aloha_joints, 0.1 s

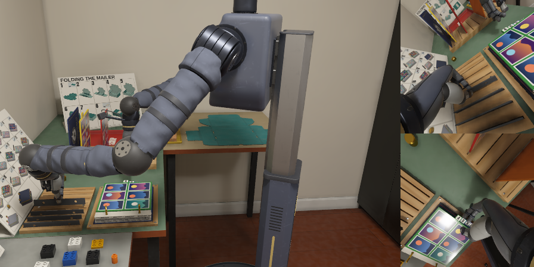R joints 54 11 -85 82 64 -75 130, 426 93 83, -37 65 -66, 33 -57 -75, 19, tips 15 30 124, 24 66 125, 6 63 125, -10 40 63, -22 40 56. L joints 27 38 -25 65 79 -67 -69, 545 318 51, -1 -1 -100, -46 89 0, 0, tips 15 -40 124, 16 -53 126, 7 -44 71, -10 -40 63, -21 -39 57. Torso joints 809. Base. Camera -174 1056 631, 30 -89 -35, -94 -33 2
[0.472, 0.660, -0.441, 1.137, 1.384, -1.162, -1.210, 0.00, 0.015, -0.040, 0.124, 0.016, -0.053, 0.126, 0.007, -0.044, 0.071, -0.010, -0.040, 0.063, -0.021, -0.039, 0.057, 0.946, 0.189, -1.483, 1.426, 1.120, -1.313, 2.275, 0.20, 0.015, 0.030, 0.124, 0.024, 0.066, 0.125, 0.006, 0.063, 0.125, -0.010, 0.040, 0.063, -0.022, 0.040, 0.056, 0.809, 0.000, 0.000, 0.000]

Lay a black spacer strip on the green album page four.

[0.451, 0.710, -0.424, 1.199, 1.416, -1.194, -0.906, 0.00, 0.016, -0.049, 0.122, 0.018, -0.044, 0.123, 0.007, -0.044, 0.069, -0.010, -0.040, 0.061, -0.020, -0.039, 0.055, 1.010, 0.256, -1.447, 1.533, 1.170, -1.390, 2.332, 0.18, 0.015, 0.031, 0.124, 0.024, 0.063, 0.125, 0.007, 0.063, 0.125, -0.010, 0.040, 0.064, -0.022, 0.040, 0.058, 0.810, 0.000, 0.000, 0.000]
